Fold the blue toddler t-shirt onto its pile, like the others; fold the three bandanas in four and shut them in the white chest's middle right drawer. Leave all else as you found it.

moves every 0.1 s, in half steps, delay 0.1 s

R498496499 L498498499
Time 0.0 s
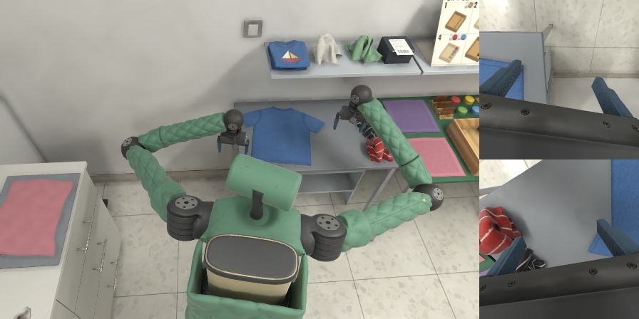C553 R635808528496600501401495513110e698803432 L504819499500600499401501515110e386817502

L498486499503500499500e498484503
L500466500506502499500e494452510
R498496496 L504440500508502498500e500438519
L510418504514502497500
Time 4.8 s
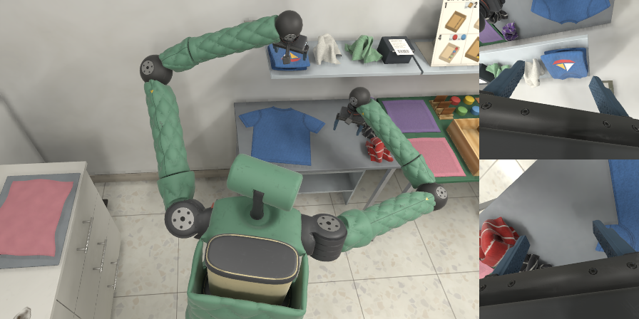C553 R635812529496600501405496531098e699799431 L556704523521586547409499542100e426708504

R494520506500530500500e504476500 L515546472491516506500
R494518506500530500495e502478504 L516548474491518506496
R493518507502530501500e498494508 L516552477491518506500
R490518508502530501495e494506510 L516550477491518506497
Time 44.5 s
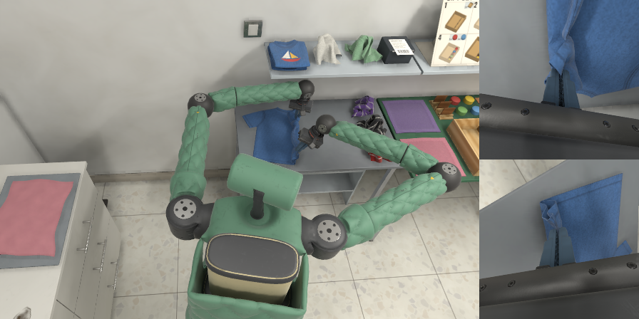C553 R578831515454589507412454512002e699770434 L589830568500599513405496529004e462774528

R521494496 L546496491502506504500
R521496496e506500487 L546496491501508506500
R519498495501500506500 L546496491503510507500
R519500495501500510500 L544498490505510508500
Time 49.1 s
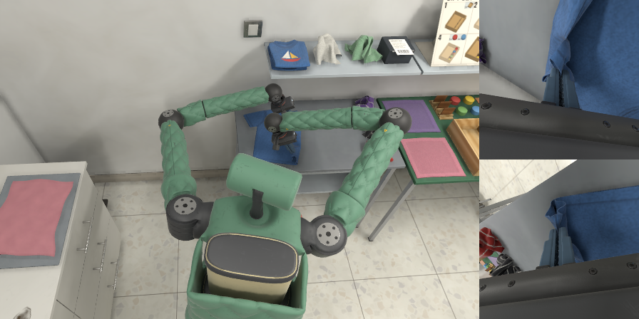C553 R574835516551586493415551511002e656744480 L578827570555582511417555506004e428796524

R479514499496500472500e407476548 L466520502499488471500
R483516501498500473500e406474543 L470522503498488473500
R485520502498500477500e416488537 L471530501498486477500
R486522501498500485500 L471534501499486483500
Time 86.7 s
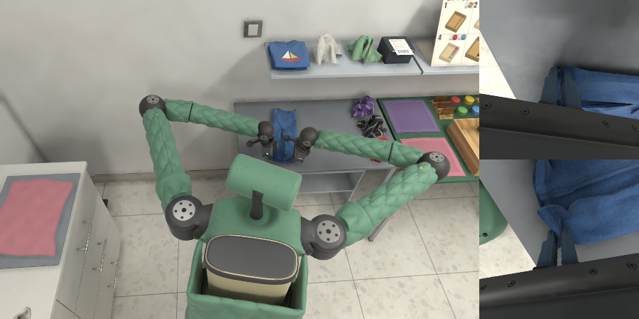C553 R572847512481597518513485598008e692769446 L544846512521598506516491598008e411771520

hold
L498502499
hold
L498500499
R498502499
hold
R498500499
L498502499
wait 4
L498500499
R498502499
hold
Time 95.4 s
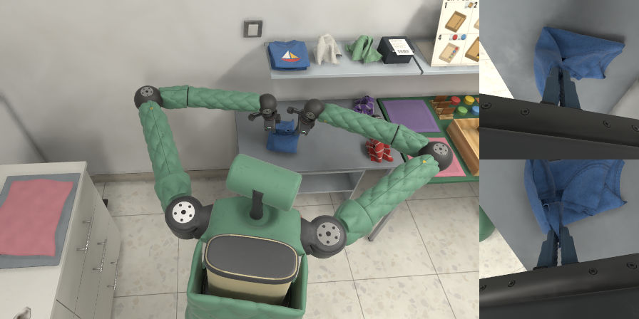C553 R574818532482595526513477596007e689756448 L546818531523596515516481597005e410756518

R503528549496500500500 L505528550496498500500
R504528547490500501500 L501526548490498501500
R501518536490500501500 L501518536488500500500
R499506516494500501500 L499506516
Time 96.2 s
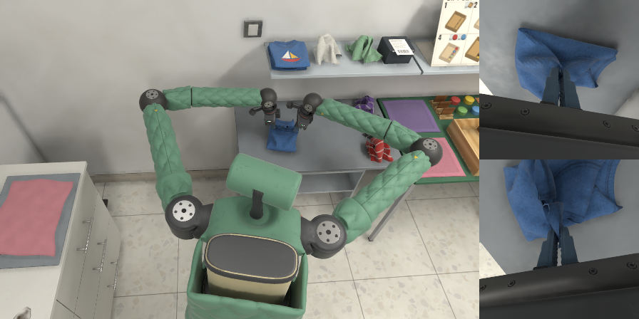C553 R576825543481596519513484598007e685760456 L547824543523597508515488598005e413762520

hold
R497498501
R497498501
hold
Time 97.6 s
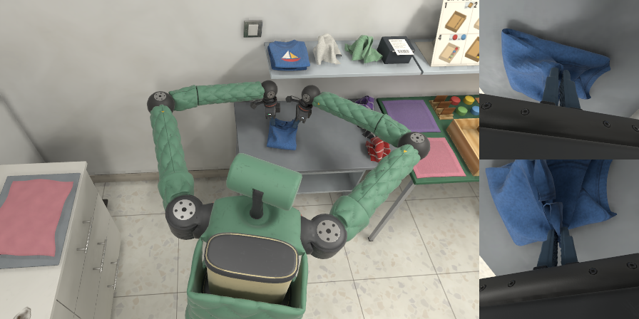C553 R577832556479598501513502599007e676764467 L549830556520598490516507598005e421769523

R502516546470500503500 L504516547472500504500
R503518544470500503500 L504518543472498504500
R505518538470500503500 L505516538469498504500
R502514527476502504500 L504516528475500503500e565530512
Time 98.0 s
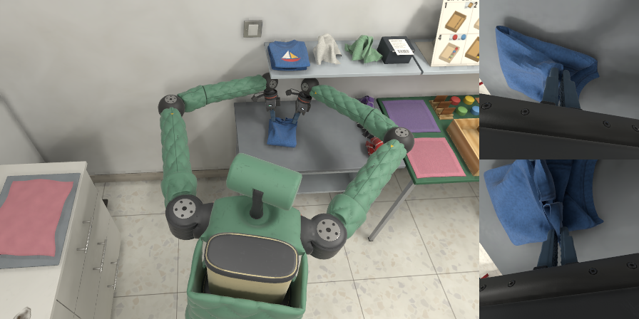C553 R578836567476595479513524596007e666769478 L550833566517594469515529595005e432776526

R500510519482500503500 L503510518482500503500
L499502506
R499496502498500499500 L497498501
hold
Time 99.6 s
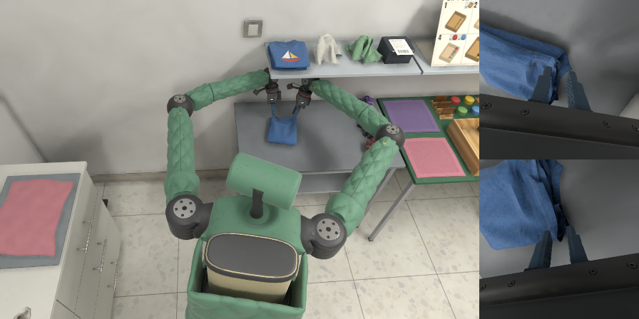C553 R581837581476596489514515598024e661769482 L552835581517596477516520597024e439775527

R500478500520500498500 L498478499518500497500
R501480491518500497500 L496478491518500497500
R498474487515500498500 L498474487515500498500
R496482483510500499500 L498482485510500499500
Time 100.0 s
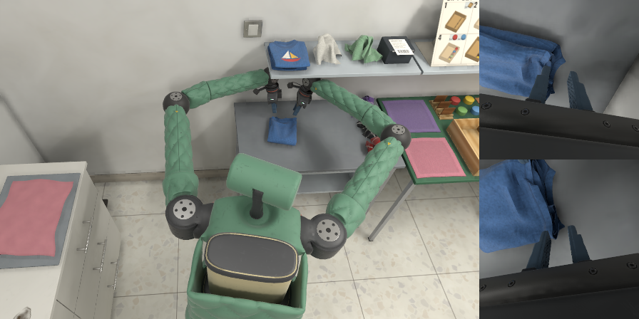C553 R581833582479598503514500599028e665765478 L553831582519598491516506599028e435770526

R496488491 L497490489506500499500
R499494497501500498505 L497496498501500498505
R498498499
R498498499500500500500 L498496499
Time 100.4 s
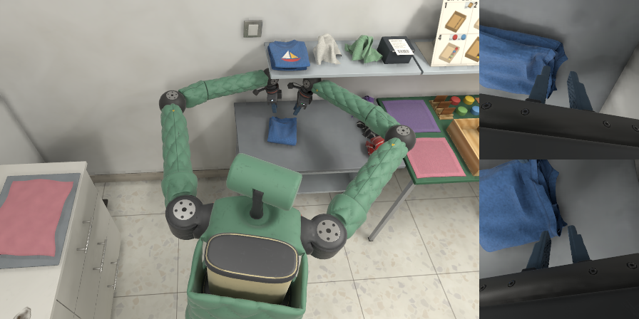C553 R581831580479598508514495599028e667764476 L552830580520598496516501599028e432769526

R499496497500500500497 L498494496500500500497
hold
hold
hold
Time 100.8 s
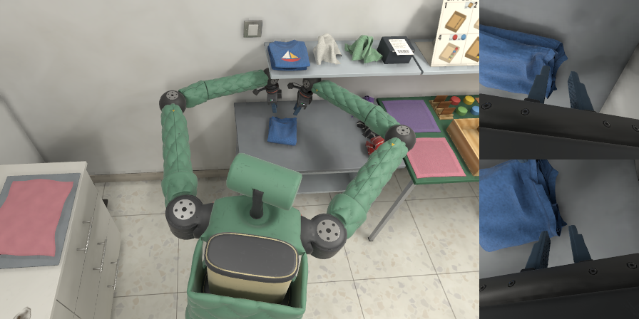C553 R581831580479598508514495599030e667764476 L552830580520598496516501599030e432769526

hold
hold
hold
R499496497
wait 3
R490496482501500498506 L488498488503492499500
R483496463503500495508 L478498475504486500505
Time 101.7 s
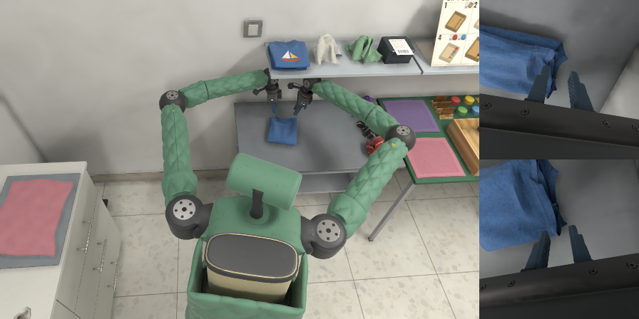C553 R581831580479598507514495599030e667764476 L552830580520598495516501599030e432769526

R477496446507498493500 L463496461504478500500
R472496436509498489505 L455494451506472501504e452486487
R469498436507498488500 L452496449507470500500
R468498441507498488504 L450496448506470501500
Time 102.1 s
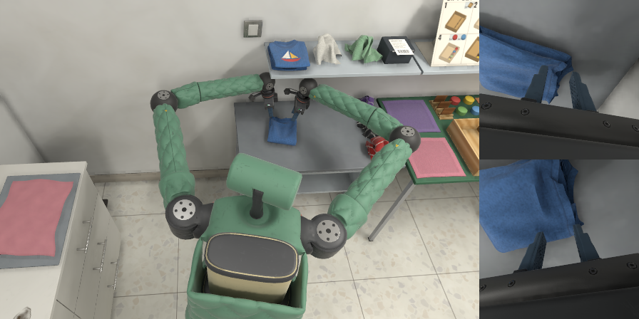C553 R577831570485598512512490599043e670761472 L546830572520598503500497600035e422766523

R473502445506498490500e497490501 L448498451503470502500
R475500449505498491503e493486503 L448496451501472503503
R474498454504500493500 L447492449496474502500
R473500453502500492503 L448490447494474501504e459492482
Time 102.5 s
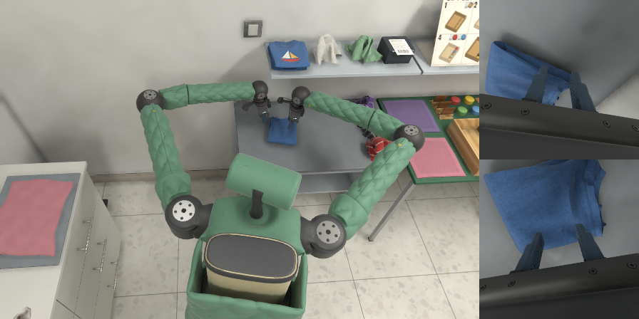C553 R571832558492598517510484598050e671757470 L536830561517598510478494597034e409762518

R474498454502500492500 L445488448493474503500
R476498459502500492504 L444484449493474503500
R478500463501500494500 L444484449492474505500
R481502467503500495503 L443482451492476505500
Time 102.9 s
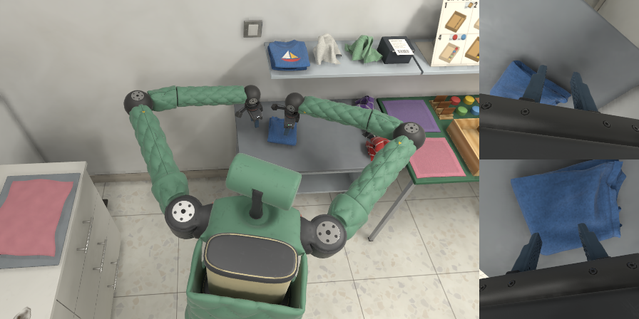C553 R565832549498598519509481598057e670754471 L526827550514599510459497591038e398759513

R488504474504500493500 L446480450493476503505e461490476
R491506480502500492500 L446478450493474503500
R494510487 L448478451491474506497
R498520492 L448478451490474508500
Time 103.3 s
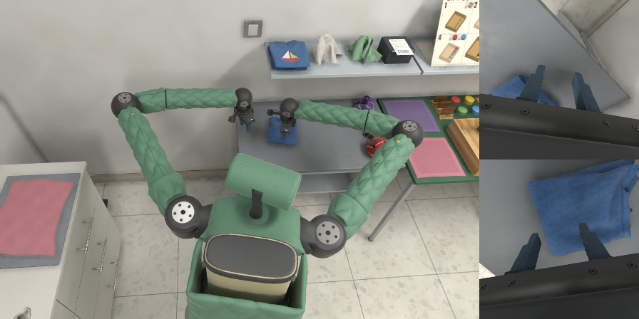C553 R562833543503598521508478597060e669753472 L515823540510599507442500582043e387756507

R499532494 L449476450489472510500
R499538494 L452474449489472510500e479484480
R500534496 L460476459492478509500
R499524497e495514509 L473482472494484506500
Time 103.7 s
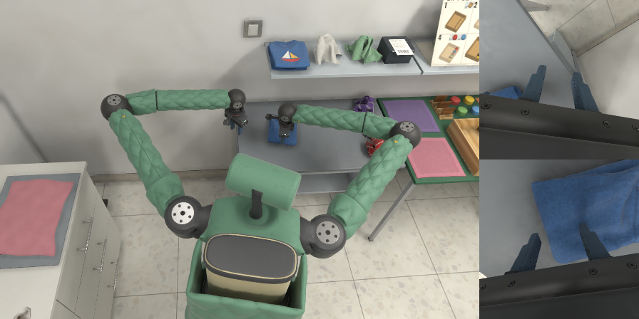C553 R561840542503598521508479597060e668756473 L504819530503600501427501568040e380752501

R499514497 L486490484
L494496494499498502500
hold
hold
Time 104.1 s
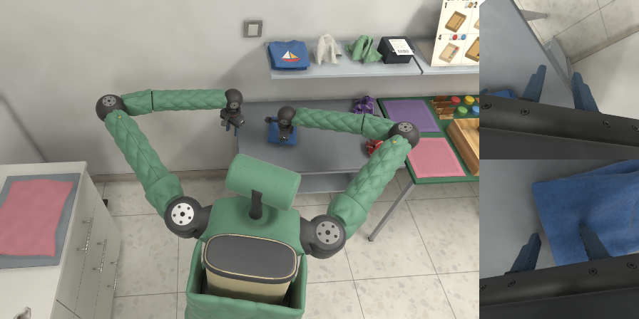C553 R561844542503598521508479597060e668757474 L501817526500600499422501562040e377751499

hold
hold
R504498498 L503496499
L504496498
L504496498
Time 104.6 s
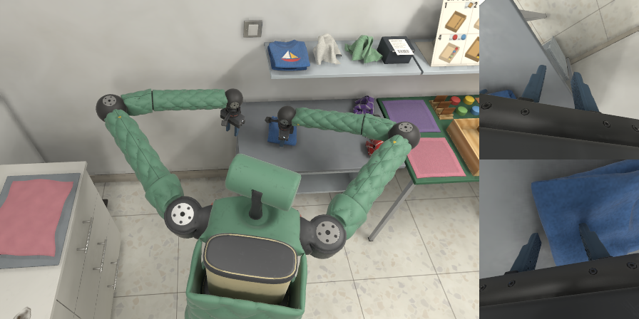C553 R562844542503598521508479597060e668757474 L501817527500600499422500562040e377751499

hold
hold
R501500498
R501504498
R501506498
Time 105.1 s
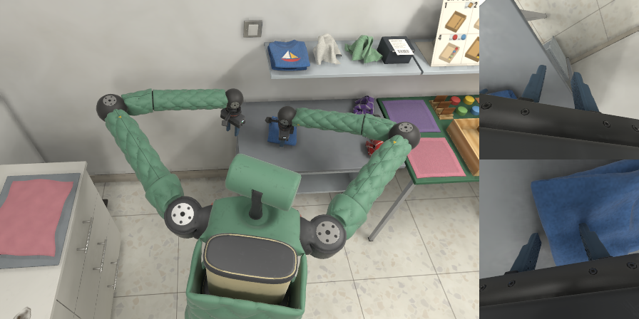C553 R562844542503598521508479597060e668758474 L501816526500600499422500562040e377751499

R501504498
hold
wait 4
R500500500
R500502500
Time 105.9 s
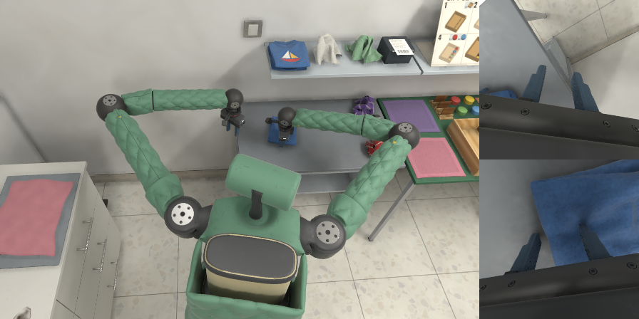C553 R562846542503598521508479597060e668758474 L501816526500600499422500562040e377751499

R501504498
R501502498
R501502498
R500500500502500501493
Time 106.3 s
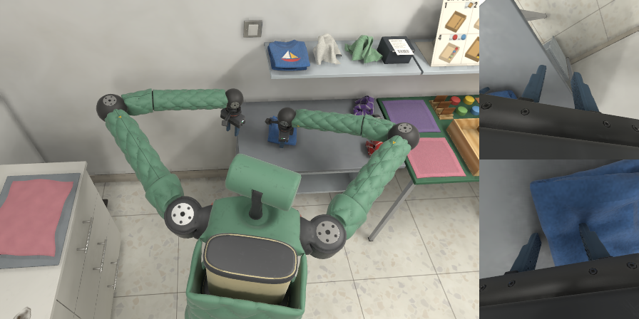C553 R562847542503598521508479597060e668759474 L501816527500600499422500562040e377751499

R501500503
R501500506500500500486
R501498506
R501498503500500500493
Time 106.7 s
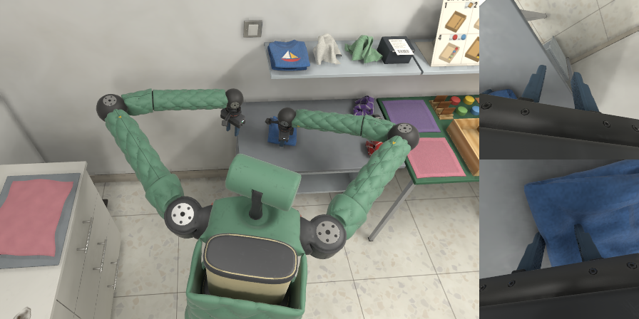C553 R562847543503598522508478597046e668759474 L501816526500600499422500562040e377751499

R501500503
R501500506500500500492
R501500506
R502500504500500500493
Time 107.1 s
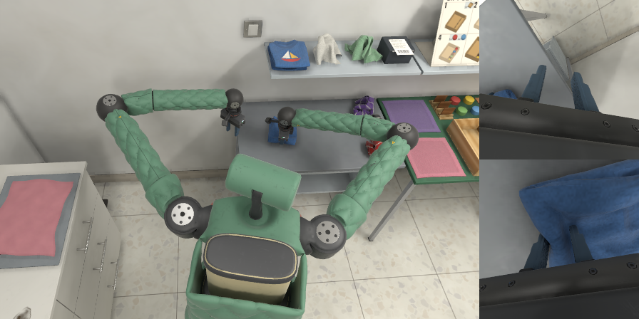C553 R562847545503598522508478597032e667759475 L501816526500600499422500562040e377751499

R501500506
R501502506500500500492
R502502504
R502502504500500500491
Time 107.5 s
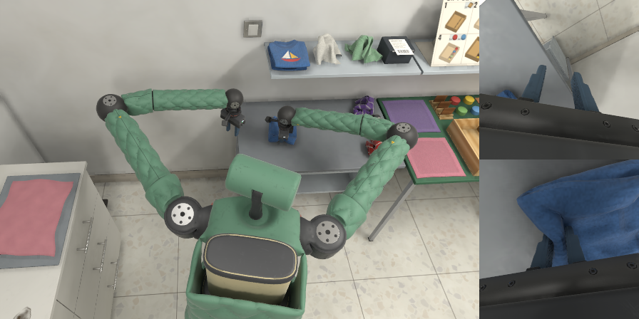C553 R562847546503597522508478597019e667760475 L501816526500600499422500562040e377751499

R502502504
R502502504497500501493
R502502501
R501502498500500500500
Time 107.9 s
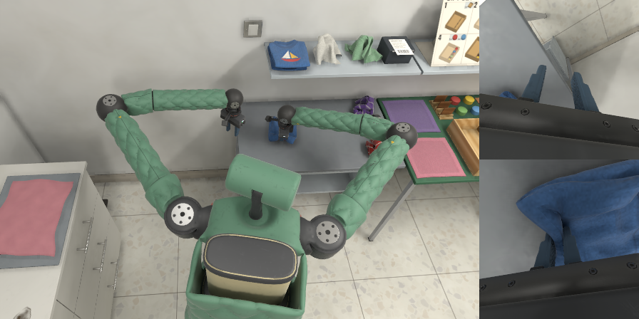C553 R562847547503598522508478597012e667760475 L501816526500600499422500562040e378751499

hold
R504504498500500500494
R504502498
hold
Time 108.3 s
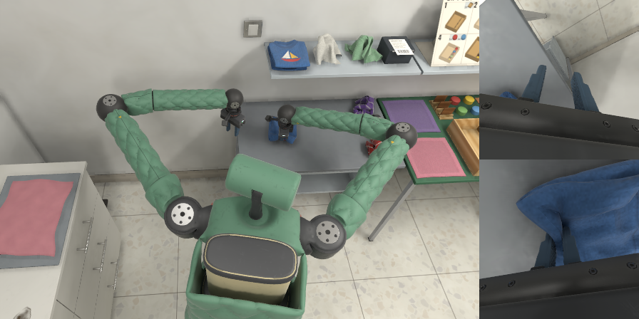C553 R562847547503598522508478597012e667760475 L501816526500600499422500563040e378751499

hold
hold
hold
R500492493503500499500
R499484486
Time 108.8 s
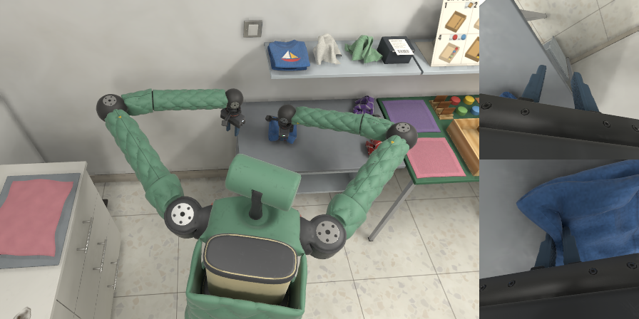C553 R562846547503598522508478597012e667760475 L501816527500600499422500562040e378751499

R499472478506500499500
R500460474508500498500
R496454472
R498454473503500499500
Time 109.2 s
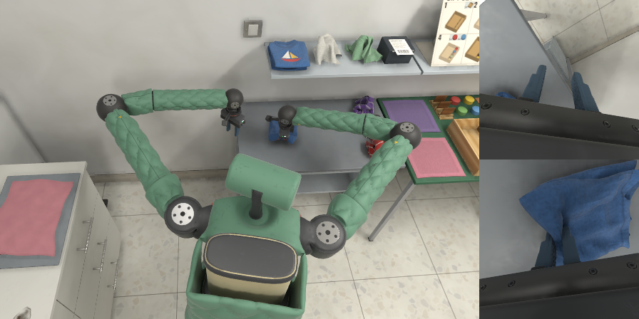C553 R562840543504596526508473596011e669757473 L501816526500600499422500563040e377751499

R499452476500500500500
R500454474497500501500e502480492
R500454474496500500500e499478494
R499452476496500500500e498482496
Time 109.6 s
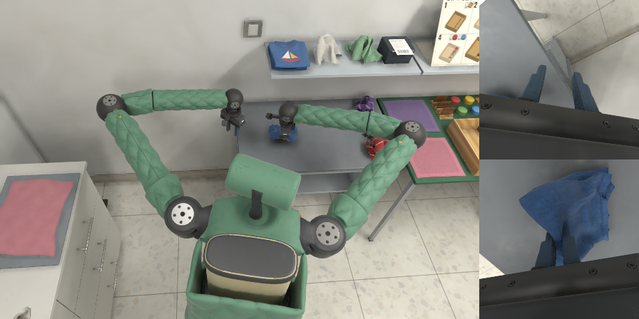C553 R561830537504597526508474596011e670752470 L501816527500600499422500562040e377751499

R499452478494500501500e501484494
R499450478494500501500
R499450478494500501500
R500452481493502500500
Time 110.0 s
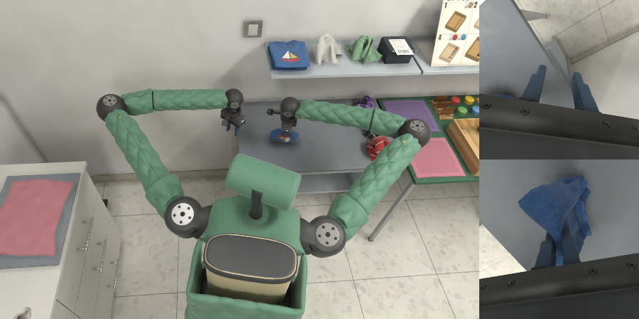C553 R561820533503598522508478597011e671746467 L501816526500600499422500562040e377751499

R502450482493502500500
R499450483492502502500
R501450484492502502500
R501448484493502500500e494482499
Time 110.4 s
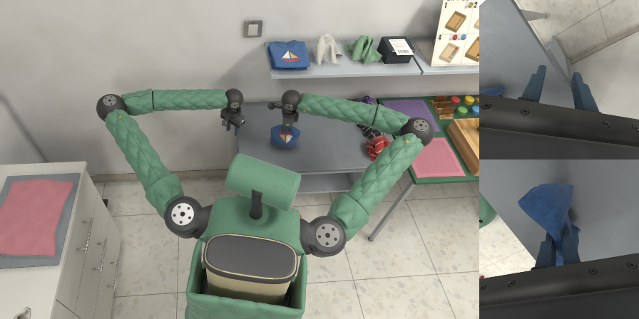C553 R561810529503599516510484598011e672743465 L501816526500600499422500562040e377751499

R502446485493504500500e495480497
R501448487493504503500e495484497
R502458489494502501500
R502470492496500500500
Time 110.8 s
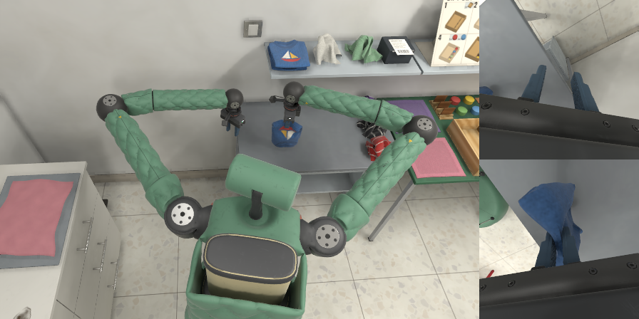C553 R561799527502599511512489599011e672738463 L501816526500600499422500563040e378751499

R501484494497500501500
hold
hold
hold
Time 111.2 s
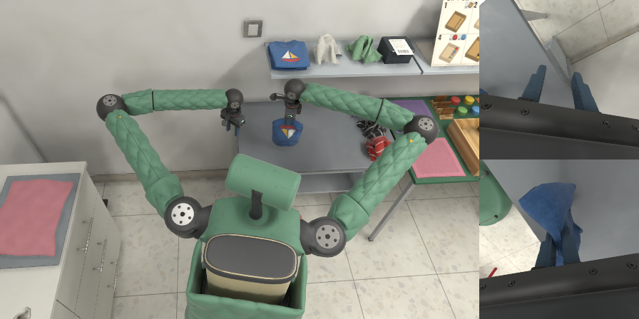C553 R561797526502600510513490599011e672736462 L501816527500600499422500562040e378751499

hold
hold
hold
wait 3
R501488498500508500500
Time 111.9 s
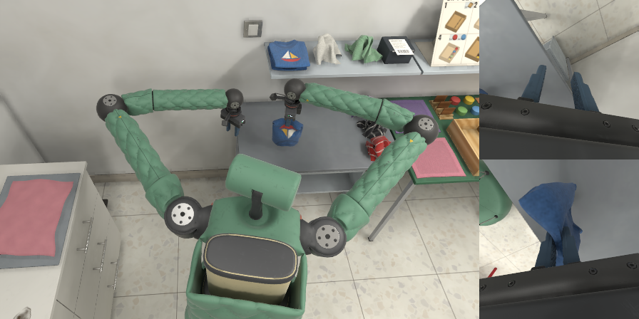C553 R561797526502600510513490599011e672736462 L501816526500600499422500562040e378751499

R504478498500516500500
R505466496499524502500
R505460496501530503500
R505456496501534503500
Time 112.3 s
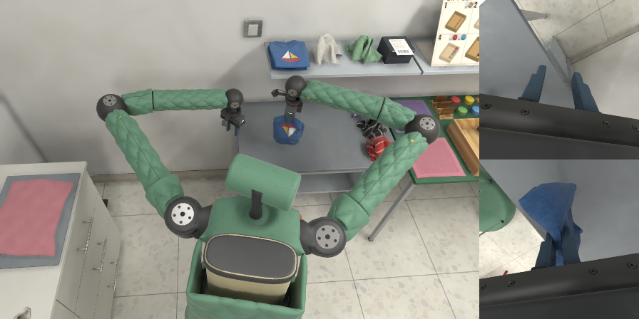C553 R562792526502600509526491596011e672734461 L501816526500600499422500563040e378751499

R505454496501534503500
R505452496501534503500e491476495
R505454496499534502500e493474493
R505454496499534502500
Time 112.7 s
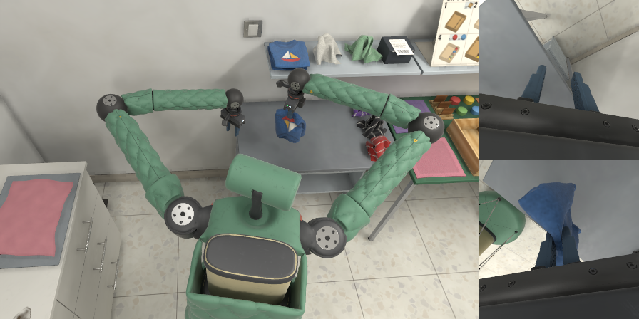C553 R563783526503600509550491586011e672729458 L501816527500600499422500562040e377751499

R505454496502534501500
R504452498502534501500
R502452497501534503500
R502454497501534503500
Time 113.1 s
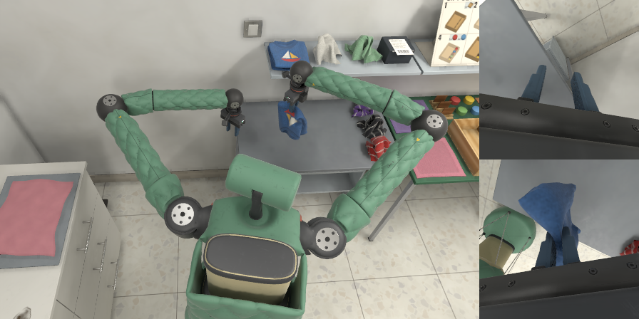C553 R563773526504600508570492571010e671723456 L501816526500600499422500562040e378751499

R502454497501534503500
R501450498501534503500e487474494
R501448498501534503500e488472493
R501448498502532504500e490476494
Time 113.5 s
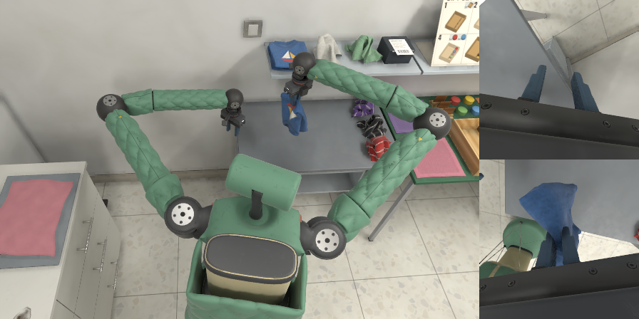C553 R564763526503600508586493551010e670718453 L501816527500600499422500562040e378751499

R501448498502534504500
R503448499503534502500
R503448499503534502500
R502446501502534504500
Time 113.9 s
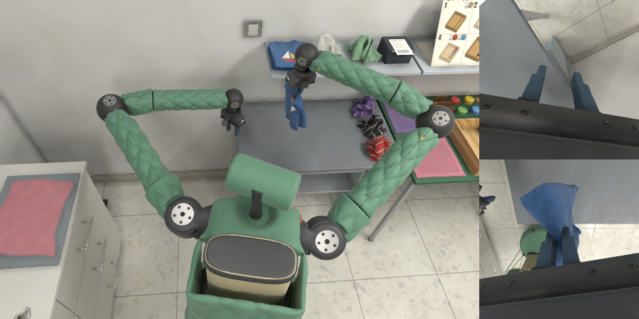C553 R564752526503600509596495528010e668712449 L501816526500600499422500562040e378751499

R502448501502534504500
R503448502503534502500e484474492
R503446502503534502500e485472491
R503448499502532504500e485476493
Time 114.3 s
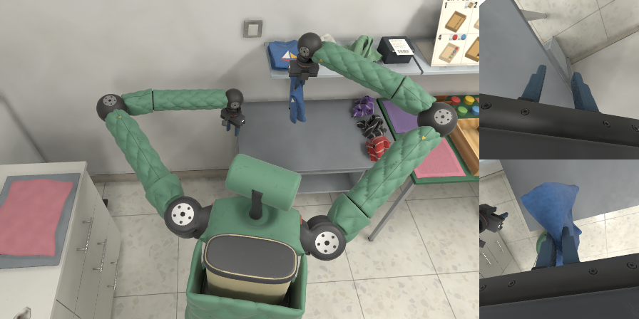C553 R565741527503599510600497502010e666706446 L501817527500600499422500563040e378751499

R502448501502532504500
R502450501502534504500
R501452503503532502500
R502470501503520502500
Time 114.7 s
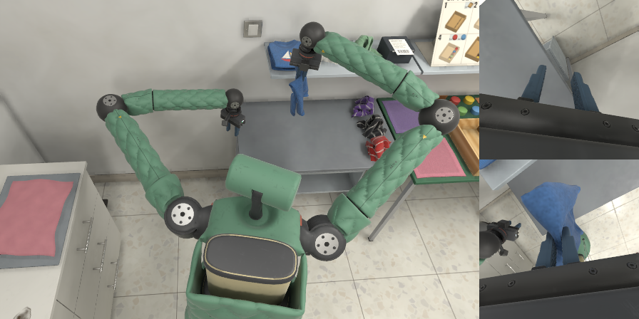C553 R565731528503599511597500477010e664700443 L501816527500600499422500562040e378751499

R501488498
hold
hold
hold
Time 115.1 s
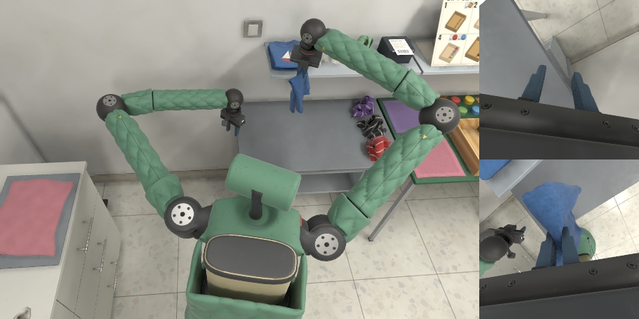C553 R565728528503599512596501472010e663698442 L501816527500600499422500562040e378751499

hold
R500478500502514501500
R501458503504528505500
R500448504505532508500
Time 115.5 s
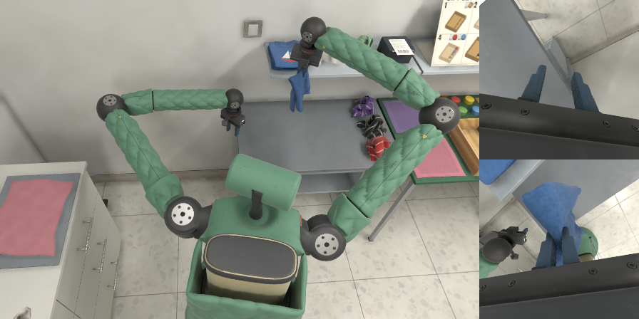C553 R565726529503599512594502465010e662697441 L501816527500600499422500562040e378751499

R499448509505532508500e480478495
R501446514507532507500
R499444516507532507500
R498444518506534509500
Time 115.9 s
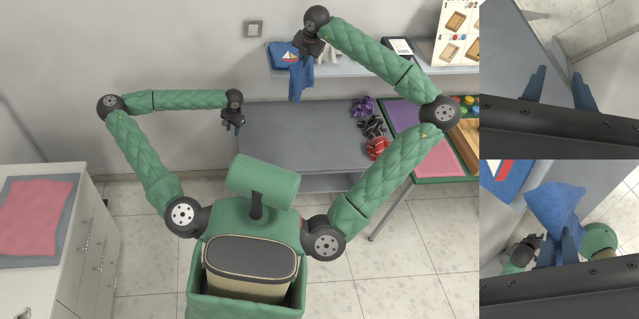C553 R565714532500599516582509444010e659691438 L501816526500600499422500562040e378751499

R499446521506532509500
R500450523507532507500
R499456525507532507500
R498460527507532507500e470480507
